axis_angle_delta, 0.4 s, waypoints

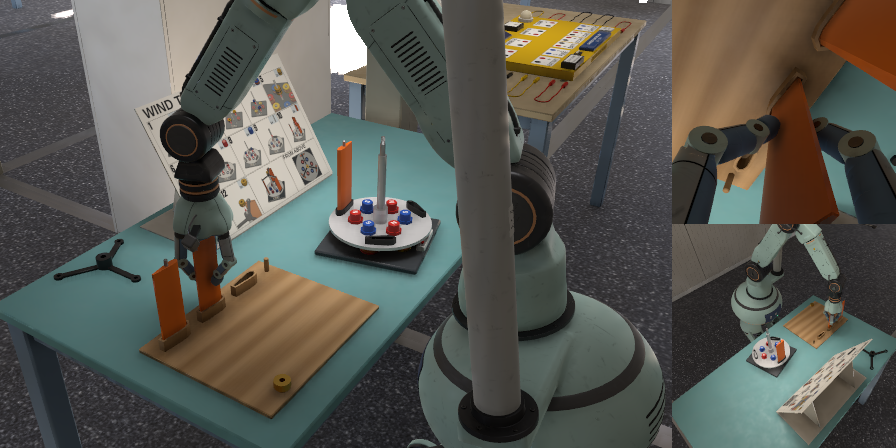R 404 97 79, -1 0 -100, 100 -2 -1, 8, tips 0 -12 147, 7 8 145, -10 9 144. Base. Camera -242 794 713, 44 -75 -50, -86 -50 0

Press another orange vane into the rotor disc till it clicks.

position: -0.2 -0.2 3.6; rotation: -0.08 -0.95 0.29 0.1; gripper: 0.0; thumb: 0.0 1.6 -0.9; index: -1.1 -1.5 -1.0; middle: 0.9 -1.2 -0.8
